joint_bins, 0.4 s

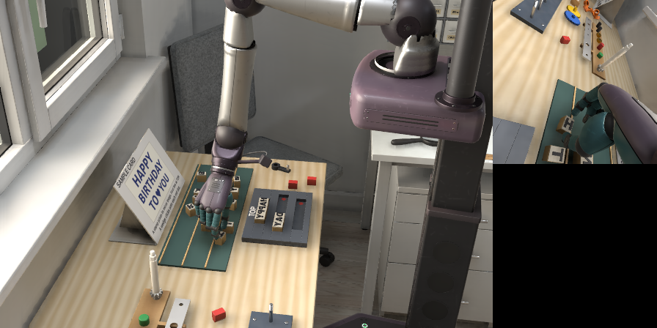R joints -4 84 1 90 -88 -35 10, 440 153 38, 0 0 -100, 10 100 0, 18, tips 15 24 124, 16 70 125, 6 43 74, -10 40 66, -22 40 59. Torso joints 910. Base. Camera 11 1352 986, 25 -82 -51, -96 -29 0

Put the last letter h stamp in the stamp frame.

128 134 128 122 129 128 127 47 128 128 128 128 128 128 128 128 128 128 128 128 128 128 128 128 128 128 128
